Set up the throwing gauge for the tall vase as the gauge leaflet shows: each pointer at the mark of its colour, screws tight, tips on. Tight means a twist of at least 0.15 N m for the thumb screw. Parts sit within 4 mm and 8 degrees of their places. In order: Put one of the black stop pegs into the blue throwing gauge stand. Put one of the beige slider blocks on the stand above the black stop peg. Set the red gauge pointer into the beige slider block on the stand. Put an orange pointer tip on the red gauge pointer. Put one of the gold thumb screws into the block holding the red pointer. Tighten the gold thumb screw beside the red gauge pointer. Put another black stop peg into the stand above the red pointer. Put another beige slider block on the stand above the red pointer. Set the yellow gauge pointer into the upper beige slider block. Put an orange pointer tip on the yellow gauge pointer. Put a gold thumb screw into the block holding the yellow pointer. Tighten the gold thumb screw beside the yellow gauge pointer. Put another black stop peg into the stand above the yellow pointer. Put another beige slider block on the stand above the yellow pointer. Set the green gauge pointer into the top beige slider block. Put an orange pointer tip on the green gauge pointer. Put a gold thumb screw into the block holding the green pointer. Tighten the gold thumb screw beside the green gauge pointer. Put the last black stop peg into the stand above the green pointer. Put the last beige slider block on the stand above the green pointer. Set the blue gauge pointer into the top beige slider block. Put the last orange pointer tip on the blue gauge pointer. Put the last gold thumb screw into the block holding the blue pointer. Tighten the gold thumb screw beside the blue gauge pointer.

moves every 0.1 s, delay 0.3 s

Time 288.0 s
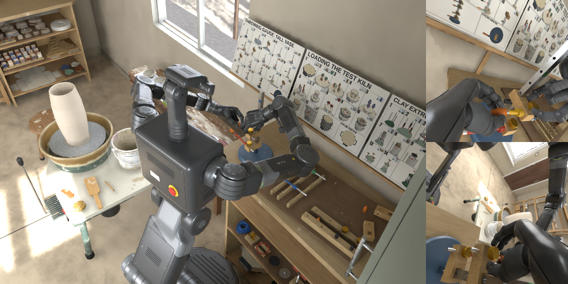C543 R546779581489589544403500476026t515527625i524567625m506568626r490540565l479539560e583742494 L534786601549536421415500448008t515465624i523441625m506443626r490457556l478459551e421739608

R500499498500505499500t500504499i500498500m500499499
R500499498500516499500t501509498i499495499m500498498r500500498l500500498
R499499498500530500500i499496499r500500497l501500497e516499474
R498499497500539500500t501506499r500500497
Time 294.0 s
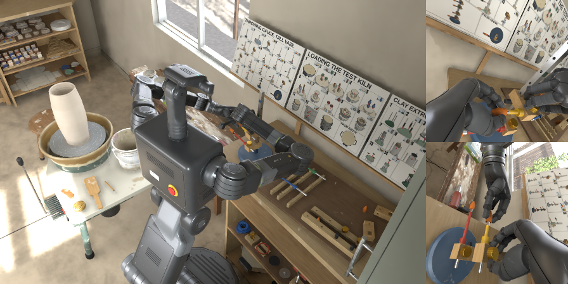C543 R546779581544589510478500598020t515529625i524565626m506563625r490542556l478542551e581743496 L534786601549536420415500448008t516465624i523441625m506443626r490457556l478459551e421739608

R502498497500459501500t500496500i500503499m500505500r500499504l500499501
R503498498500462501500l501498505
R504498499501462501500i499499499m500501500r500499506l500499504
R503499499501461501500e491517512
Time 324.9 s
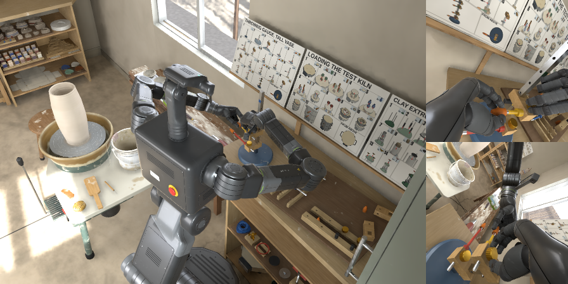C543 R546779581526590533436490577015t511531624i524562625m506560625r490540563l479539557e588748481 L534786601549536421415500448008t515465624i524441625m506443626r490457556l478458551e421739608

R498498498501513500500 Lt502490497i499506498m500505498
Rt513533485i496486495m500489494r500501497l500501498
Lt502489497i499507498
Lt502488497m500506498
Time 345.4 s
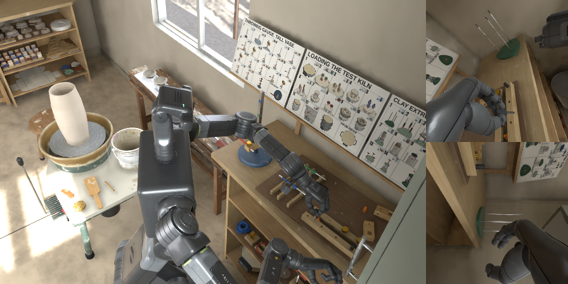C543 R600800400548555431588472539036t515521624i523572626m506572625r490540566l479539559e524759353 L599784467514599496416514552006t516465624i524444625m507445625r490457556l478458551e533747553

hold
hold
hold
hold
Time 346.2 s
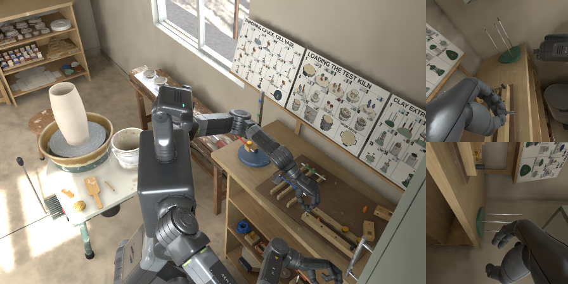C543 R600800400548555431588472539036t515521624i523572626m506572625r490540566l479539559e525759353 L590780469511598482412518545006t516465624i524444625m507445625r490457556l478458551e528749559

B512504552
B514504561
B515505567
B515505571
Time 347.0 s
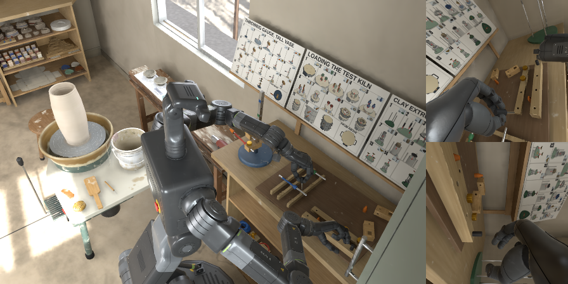C543 R620800445565555448573472562036t515521624i523572626m506572625r490540566l479539559e561759379 L591780508515598486403518518006t516465624i524444625m507445625r490457556l478458551e507749578

B514505564
B513504556
B511503547
B508502537
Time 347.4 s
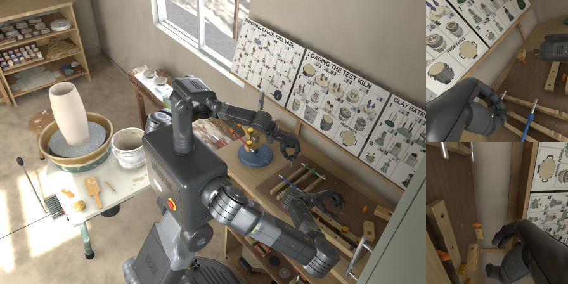C543 R627800480574555462559472576036t515521624i523572626m506572625r490540566l479539559e585759407 L585780536518598489402518498006t516465624i524444625m507445625r490457556l478458551e486749588

B505502525
B503501513
hold
hold
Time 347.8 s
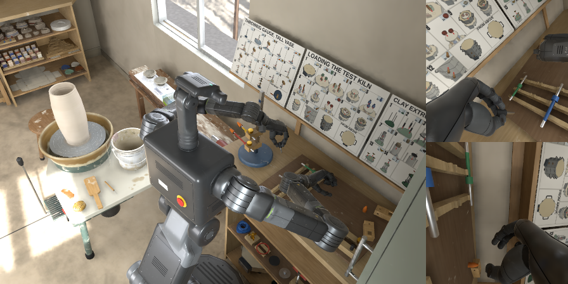C543 R627800509580555475546472584036t515521624i523572626m506572625r490540566l479539559e596759427 L577780557520598492403518482006t516465624i524444625m507445625r490457556l478458551e472749592

hold
hold
hold
hold
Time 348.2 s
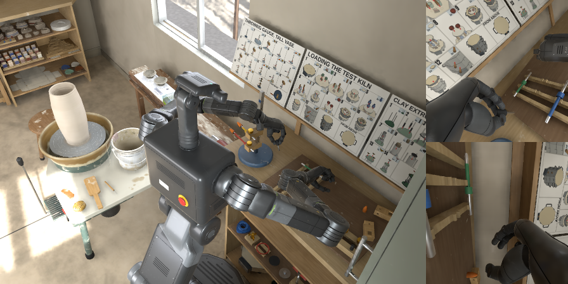C543 R626800514580555477543472586036t515521624i523572626m506572625r490540566l479539559e598759431 L574779561520598493404518479006t516465624i524444625m507445625r490457556l478458551e470749592

hold
L497498499
L487497494497499498500
L475495489493497496500
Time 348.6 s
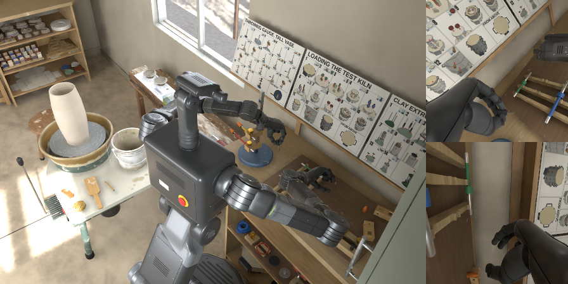C543 R626800514580555477543472586036t515521624i523572626m506572625r490540566l479539559e598759431 L574780561520598493404518479006t516465624i524444625m507445625r490457556l478458551e470749592

L461493488489496495500
L452490491487496494500
L447488499485497493500
L448487508484498492500
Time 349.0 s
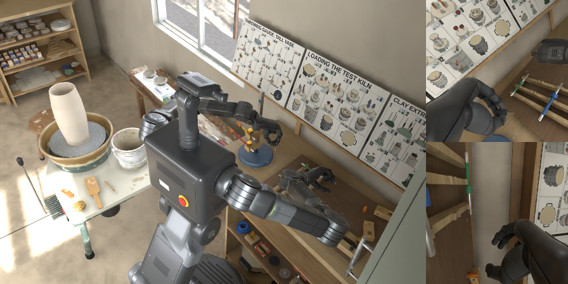C543 R626800514580555477543472586036t515521624i523572626m506572625r490540566l479539559e598759431 L568778558524596487405520475006t516465624i524444625m507445625r490457556l478458551e465751593

L452487520484499493500e427485500
L458487530483499493500e432477496
L466486540482500493500
L475486547483500492500e457485491
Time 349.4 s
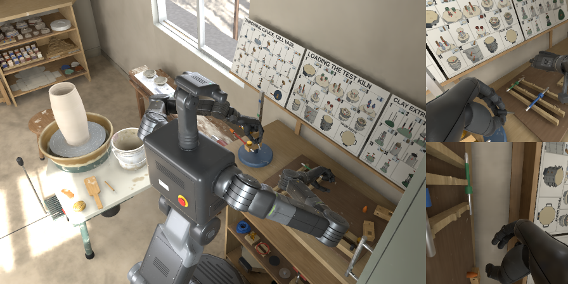C543 R626800514580555477543472586036t515521624i523572626m506572625r490540566l479539559e598759431 L548773559534589469409523467006t516465624i524444625m507445625r490457556l478458551e441753595

L485486552483500491500e475499491
L493488554483500491500e491511493
L500489553483500491500
L506491551484500491500
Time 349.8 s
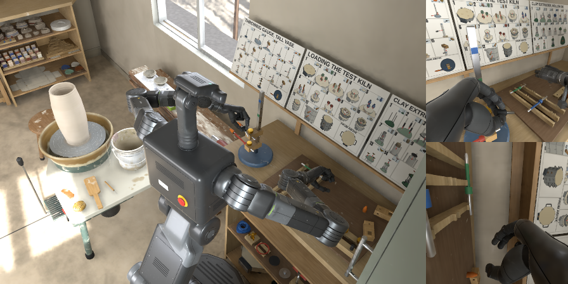C543 R626800514580555477543472586036t515521624i523572626m506572625r490540566l479539559e598759431 L536768575542575450411524461006t516465624i524444625m507445625r490457556l478458551e417745593

L512493545484500491500
L517494536484501490500
L520496520486500490500
L519498504489499492500
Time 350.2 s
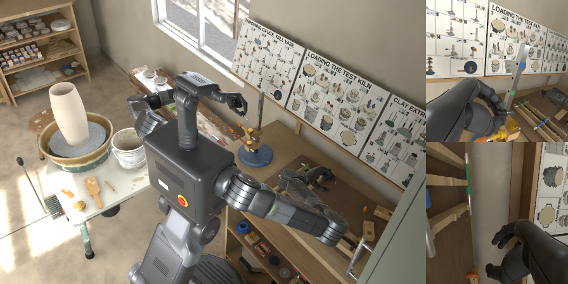C543 R626800514580555477543472586036t515521624i523572626m506572625r490540566l479539559e598759431 L536764594550558436414524456006t516465624i524444625m507445625r490457556l478458551e418751591

L515498492494499496500
L511498487
L506498489
hold
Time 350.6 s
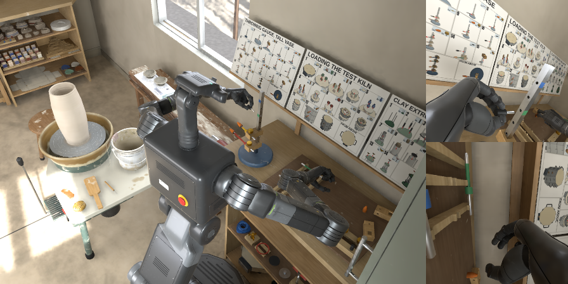C543 R626800515580555477543472586036t515521624i523572626m506572625r490540566l479539559e598759431 L544762604555537426417526451006t516465624i524444625m507445625r490457556l478458551e430760590

hold
hold
L499499499500500499500
hold
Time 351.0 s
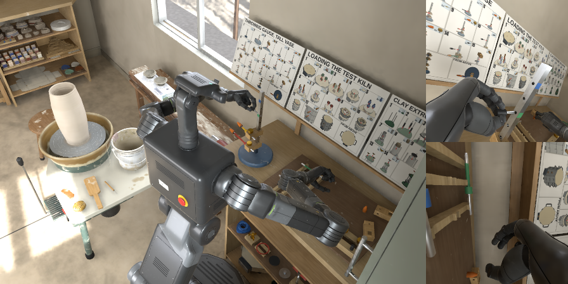C543 R626800514580555477543472586036t515521624i523572626m506572625r490540566l479539559e598759431 L547761600556535425417526450006t516465624i524444625m507445625r490457556l478458551e431762590

L500499498499500499500
L501500497498500499500
L501500496
L501500496
L501499497m499509496
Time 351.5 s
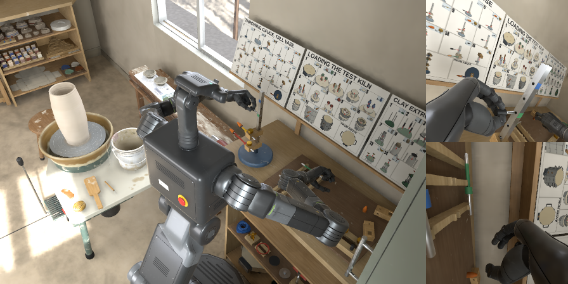C543 R626800514580555477543472586036t515521624i523572626m506572625r490540566l479539559e598759431 L547761600557534425418526450006t516465624i524444625m507445625r490457556l478458551e431762590

L501500497
L501499497
L501499497
L501498497e499497502
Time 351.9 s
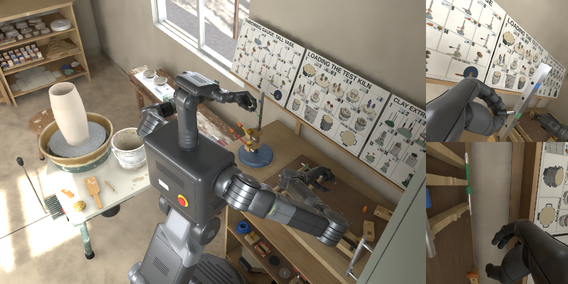C543 R626800514580555477543472586036t515521624i523572626m506572625r490540566l479539559e598759431 L548761599557533425418526449006t516465624i524444625m506445625r490457556l478458551e432763589

L501498496
hold
L500499498
hold
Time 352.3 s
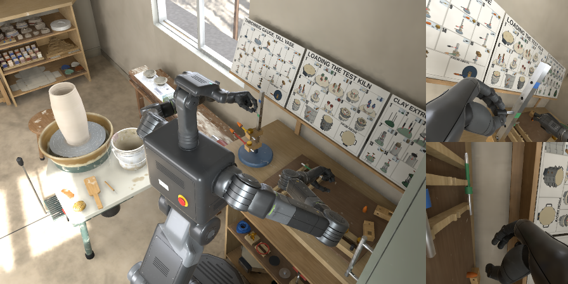C543 R626800514580555477543472586036t515521624i523572626m506572625r490540566l479539559e598759431 L549762598557533425418526449006t516465624i524444625m506445625r490457556l478458551e432763590

hold
hold
hold
L500499498
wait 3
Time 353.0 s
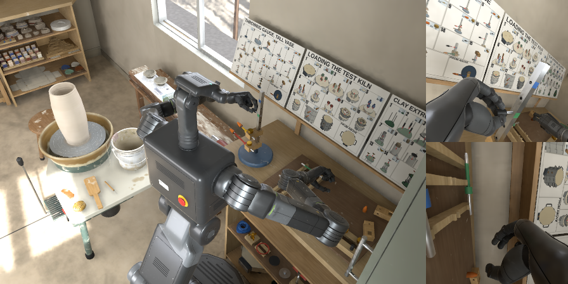C543 R626800514580555477543472586036t515521624i523572626m506572625r490540566l479539559e598759431 L549762598557533425418526449006t516465624i524444625m506445625r490457556l478458551e432762590

L503498493
L506498487
L507499486
L505499489
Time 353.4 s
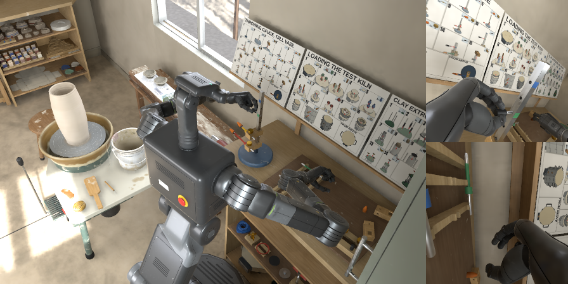C543 R626800514580555477543472586036t515521624i523572626m506572625r490540566l479539559e598759431 L549762597557533425418526449006t516465624i524444625m506445625r490457556l478458551e432762590

L503499493
hold
hold
hold
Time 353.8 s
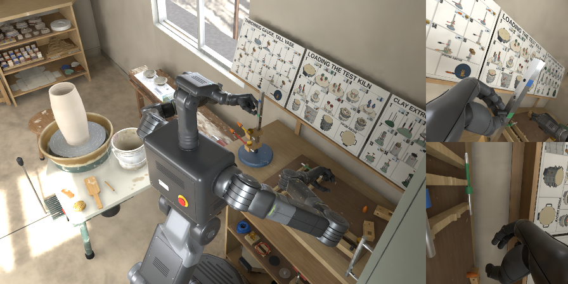C543 R626800514580555477543472586036t515521624i523572626m506572625r490540566l479539559e598759431 L552761593557533425418526449006t516465624i524444625m506445625r490457556l478458551e432763590

hold
hold
hold
hold
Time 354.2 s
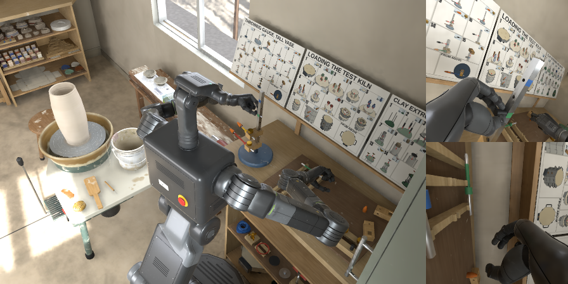C543 R626800515580555477543472586036t515521624i523572626m506572625r490540566l479539559e598759431 L552761593557533425418526449005t516465624i524444625m506445625r490457556l478458551e432763590

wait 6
Lt500485495i499507497
L500499498501500500500t500493498i500503499m500504498
Lt500501500i500499500m500500501
Lm500499500
Lt500501500i499498500m500498500
Lt500502500i500498500m500498499
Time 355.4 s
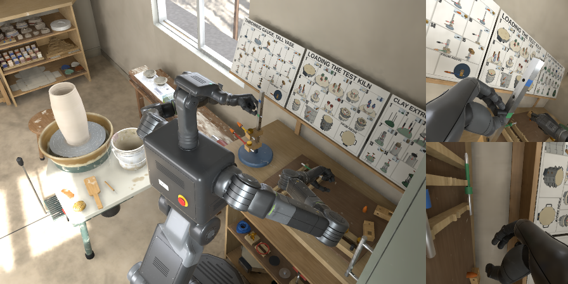C543 R626800514580555477543472586036t515521624i523572626m506572625r490540566l479539559e598759431 L552761593557533425418526449006t516465624i524444625m506445625r490457556l478458551e432763590

Lt500503500i500496500m500497500
L498499501499500500500t500508500i500489500m500489500r500502503l500501501
L496499504t500506500i500488500m500491500r500502506l501502505
L494499508500500500500i500493500r500502506l500501504
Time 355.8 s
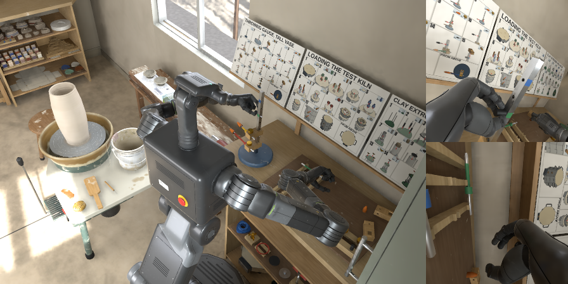C543 R626800514580555477543472586036t515521624i523572626m506572625r490540566l479539559e598759431 L552761593557533425418526449010t516467624i523442625m506442625r490457556l478458551e432763590

L492499512i500499500r500500503l500501503
L489499516i500502500r500500502l501502503
L488499517r500500502
L491499512r500500502l501501502
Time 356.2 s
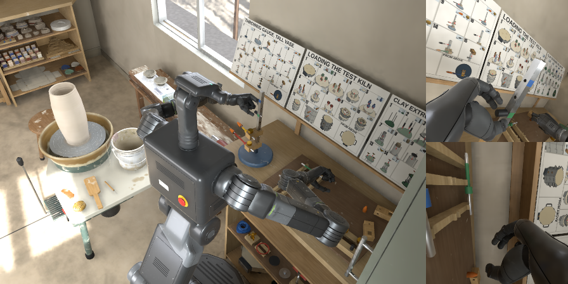C543 R626800514580555477543472586036t515521624i523572626m506572625r490540566l479539559e598759431 L551762594557533425418526449027t515474624i524431625m506433625r490460561l478460555e432763590

Lr500500502
Lr500500502l500499501
hold
Ll500499501
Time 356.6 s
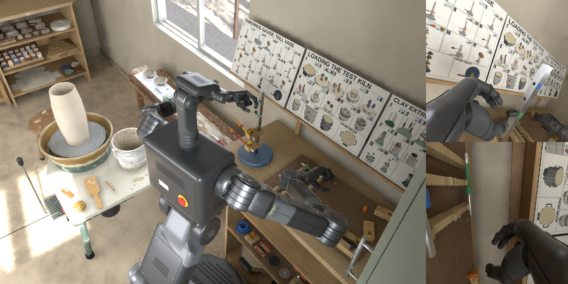C543 R626800514580555477543472586036t515521624i523572626m506572625r490540566l479539559e598759431 L547761601557533425418526449027t515474624i523433625m506433625r490460564l479462558e431763590

Li500498501m500501500
Lt499508502i499488503m499507496
Lt499522502i497475502m499519478
Lt500531499i493469498m500520463
Lt500528497i493475496m499512461
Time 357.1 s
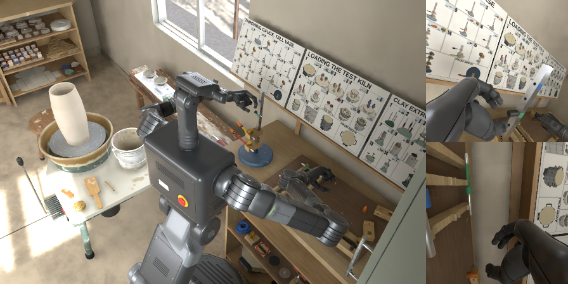C543 R626800514580555477543472586036t515521624i523572626m506572625r490540566l479539559e598759431 L547762601557533425418526449028t515475625i524431626m506433625r490460566l479461559e431763590

Li498486497m501504474
Lt500508498i498495498
Lm501501495
hold
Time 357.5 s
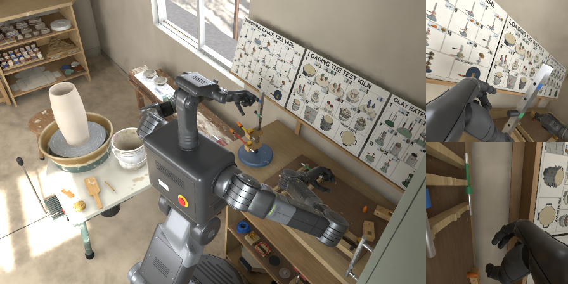C543 R626800514580555477543472586036t515521624i523572626m506572625r490540566l479539559e598759431 L547762601557533425418526449067t515508624i517396625m505455582r490460566l479461559e431763590

Li499500500
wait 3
R512500493500500502500 L488495501503498500500t500495502i500505502
R525501486501500505500 L476491500505496501500t500489502i500511502e470486499
R538501479501500507500 L468487486507494502500t500489501i500511501
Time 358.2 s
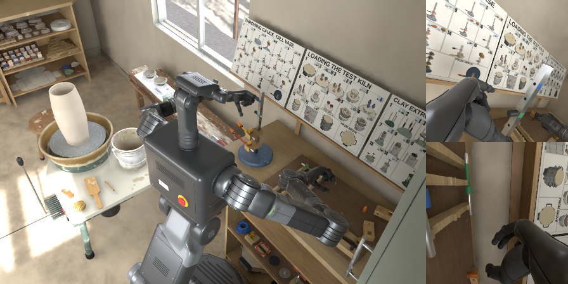C543 R626800514580555477543472586036t515521624i523572626m506572625r490540566l479539559e598759431 L547762601557533425418526449072t515512623i515394624m506456574r490460566l479461559e431763590

R543501475501500508500 L468485468508493502500t500488500i500512500
R546502474501500508500 L475488454509493503500t500490500i500511500
R544502476501500508500 L484492450508494503500t500489500i500512500
R531502483501500506500 L493497460506496502500t500488500i500512500
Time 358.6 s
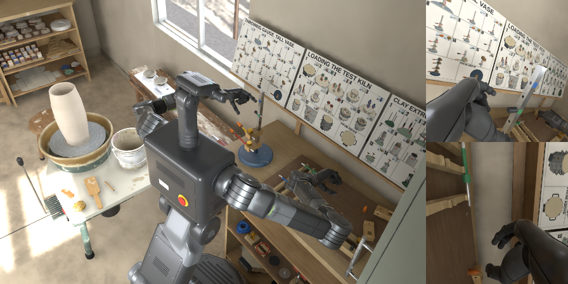C543 R632801511578559478544474586036t515521624i523572626m506572625r490540566l479539559e598755424 L541760601559537428420528447060t515504625i515403626m506456574r490460566l479461559e421758589

R517500491501500503500 L500500474504497502500t500490500i500512500
R510500496501500501500 L503502482503498502500t500491500i500512500
R508500496501500501500e501495498 L503502484502498502500t500491500i500505500
R508500495 L502502482502499502500t500495500i500502500
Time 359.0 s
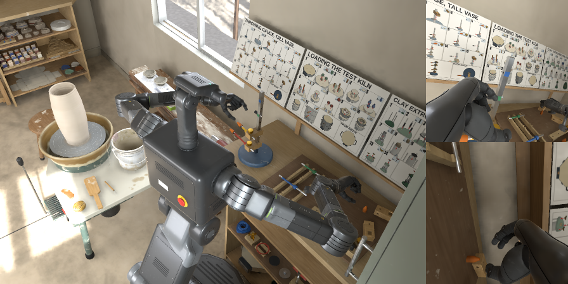C543 R651802500570568478548478585036t515521624i523572626m506572625r490540566l479539559e598749416 L532756583565548440424532443036t515489625i515420625m506456574r490460566l479461559e405745587

R508499495500500501500 L503501481503499501500t500497499i500507499m500500499
R505500496 L508504479504498502500t500498500i500503500m499500500
R502499498500500501500 L514508477504497503500t500496499i500503499m499500500
L518510477505496504500t501489498i501508498m500500498r500500498l500500499
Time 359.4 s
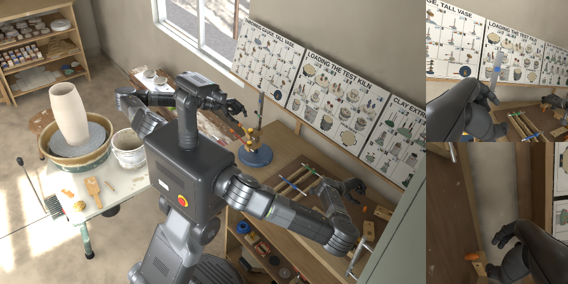C543 R655803499569569479548478585036t515521624i523572626m506572625r490540566l479539559e598747414 L533758575565552444425531442021t515478625i515429626m506456574r490460566l479461559e405740589

L524513477506495504500t500499500i499500500m500500501r500500501l500500501
L532517475506495505500t500497500i500503500m501500500r500500499l500500499
L540521476506495506500t499504501i499495501m500500501r500500501l500500501
L543522479507495507500m500500501
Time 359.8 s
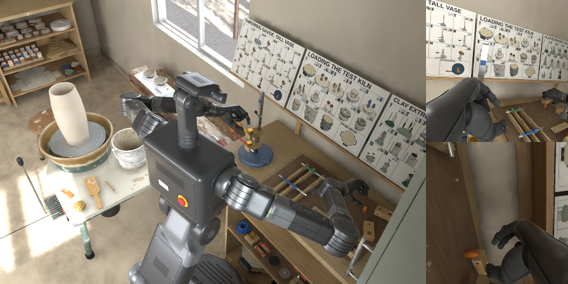C543 R656803498568570479548479585036t515521624i523572626m506572625r490540566l479539559e598746414 L538761566564558449425532442012t515473624i516435624m506456573r490460565l479461559e411749589

L545522483507495507500
L546523485507496507500t500501500e560522489
L547523488506496507500e558515488
L547523490506497507500e555510486
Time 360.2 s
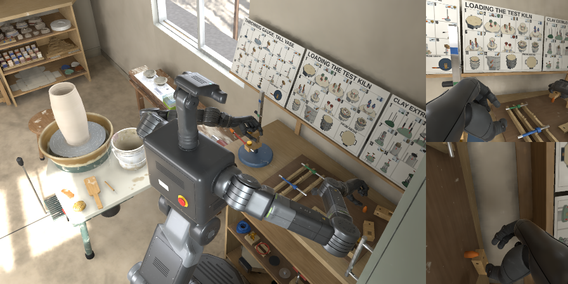C543 R656803498568570479548479585036t515521624i523572626m506572625r490540566l479539559e598746414 L551768558563565458427531439012t515473624i515434625m506457574r490460566l479461559e433768587

L546523492506497507500e553507484
L546522493506497507500e551503483
L547522495506497506500e550499482
L547522496506497507500e549495480
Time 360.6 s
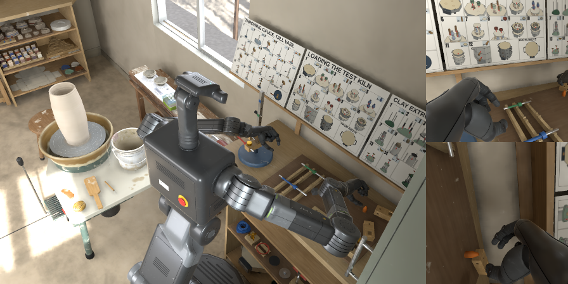C543 R657803498568570479548479585036t515521624i523572626m506572625r490540566l479539559e598746414 L570778553558575468427529438015t515474624i515432625m506457575r490460566l478461560e457775581

L547523497506497507500e549492477
L547522498506497508500e549489474
L546523498506497508500e549484473
L545524498506497509500e550473475
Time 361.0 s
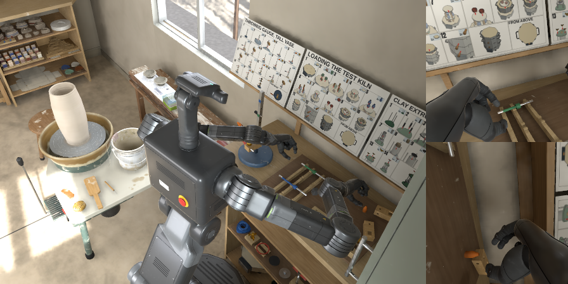C543 R657803498568570479548479585036t515521624i523572626m506572625r490540566l479539559e598746414 L592790550550584477427527438015t515474624i515432625m506457575r490460566l478461560e478775574

L538523499506497508500e546467477
L528520501506497508500e538470476
L516514502505498506500e526479480
L506506502
